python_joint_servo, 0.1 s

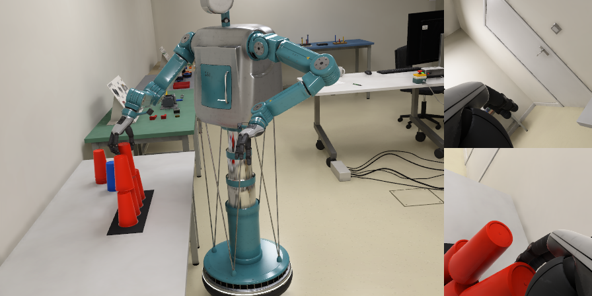R joints 45 15 -48 83 16 -75 42, 562 -97 274, 0 0 -100, 100 6 0, 52, tips 15 12 125, 21 78 126, 4 78 125. L joints -1 79 -42 124 -25 -66 112, 401 435 293, 45 21 -87, -78 -37 -50, 96, tips 15 12 123, 21 -106 124, 4 -106 125. Torso joints 454. Base. Camera 1474 1516 826, -64 -71 -30, -72 69 -7
right.servo_j([0.780, 0.259, -0.838, 1.449, 0.278, -1.306, 0.728])
right.gripper.move(0.052)
right.move_thumb(0.015, 0.012, 0.125)
right.move_index(0.021, 0.078, 0.126)
right.move_middle(0.004, 0.078, 0.125)
left.servo_j([-0.023, 1.374, -0.736, 2.173, -0.438, -1.147, 1.947])
left.gripper.move(0.096)
left.move_thumb(0.015, 0.012, 0.123)
left.move_index(0.021, -0.106, 0.124)
left.move_middle(0.004, -0.106, 0.125)
torso.move(0.454)
base.move(0.000, 0.000, 0.000)

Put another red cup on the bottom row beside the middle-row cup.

right.servo_j([0.775, 0.254, -0.841, 1.434, 0.271, -1.290, 0.730])
right.gripper.move(0.037)
right.move_thumb(0.015, 0.017, 0.124)
right.move_index(0.021, 0.076, 0.125)
right.move_middle(0.004, 0.075, 0.125)
